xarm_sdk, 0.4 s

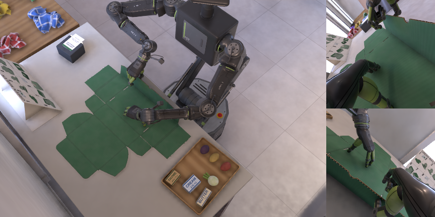R 418 -119 854, 20 2 -98, 97 12 21, 29, tips 16 16 107, 16 77 107, 6 43 74, -10 40 66, -21 39 59. L 544 25 795, 1 -4 -100, -1 100 -4, 96, tips 15 12 123, 21 -106 124, 4 -106 126, -13 -107 122, -28 -104 102. Base. Camera 1107 772 2506, -36 -35 -87, -71 70 1
right.set_servo_cartesian([418.1, -118.8, 854.3, 168.1, 0.0, 96.8])
right.set_gripper_position(256)
right.move_thumb(16.0, 16.2, 106.8)
right.move_index(16.1, 76.8, 107.3)
right.move_middle(6.2, 43.4, 74.3)
right.move_ring(-9.9, 40.0, 66.3)
right.move_little(-21.5, 39.1, 59.1)
left.set_servo_cartesian([544.5, 25.0, 795.0, -177.9, 0.4, -179.6])
left.set_gripper_position(850)
left.move_thumb(15.2, 12.0, 123.1)
left.move_index(21.1, -106.0, 124.1)
left.move_middle(4.3, -106.4, 125.6)
left.move_ring(-12.5, -106.9, 121.5)
left.move_little(-28.1, -104.4, 102.2)
base.move(0.0, 0.0, 0.0)

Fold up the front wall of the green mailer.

right.set_servo_cartesian([456.6, -118.8, 855.1, 168.1, -0.1, 96.8])
right.set_gripper_position(252)
right.move_thumb(15.8, 16.3, 106.4)
right.move_middle(6.2, 43.4, 74.4)
right.move_ring(-10.2, 40.8, 65.8)
right.move_little(-21.3, 39.1, 59.1)
left.set_servo_cartesian([543.5, 25.0, 784.5, -178.9, -0.2, -179.5])
left.set_gripper_position(793)
left.move_thumb(16.0, 6.5, 124.9)
left.move_index(21.1, -105.6, 124.2)
left.move_middle(1.3, -109.3, 125.6)
base.move(0.2, 0.0, 0.0)
